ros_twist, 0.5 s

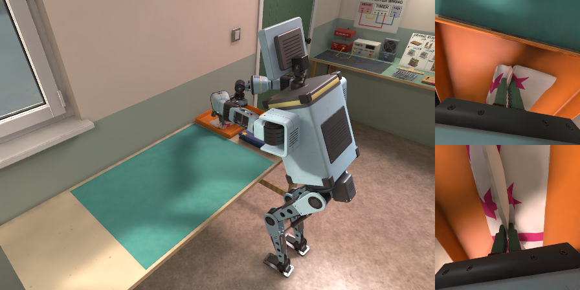R 631 -204 33, 1 1 -100, 100 0 1, 6. L 635 -34 33, 1 -17 -99, 100 -1 1, 6. Base. Camera -523 1248 1091, 56 -59 -58, -74 -68 -2

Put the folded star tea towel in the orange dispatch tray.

right_twist: {linear: {x: -0.011, y: 0.001, z: -0.009}, angular: {x: 0.01, y: 0.03, z: -0.01}}
right_gripper: {position: 0.004}
left_twist: {linear: {x: -0.011, y: 0.002, z: -0.005}, angular: {x: 0.00, y: 0.02, z: 0.00}}
left_gripper: {position: 0.003}
cmd_vel: {linear: {x: 0.000, y: 0.000}, angular: {z: 0.000}}
